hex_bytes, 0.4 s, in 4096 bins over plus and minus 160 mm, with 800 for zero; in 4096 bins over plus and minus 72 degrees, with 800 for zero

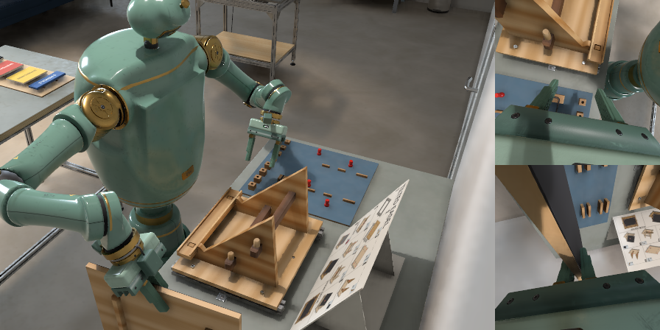R -135 748 644, 48 87 -12, 37 -8 93, 12. L 61 894 1334, -21 87 -45, -91 0 42, 70. Base. Camera 1037, 1 56 83, 100 -2 0

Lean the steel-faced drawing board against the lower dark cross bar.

83291B76F6FC81E7B4FFF8008008008008008005C2800800800
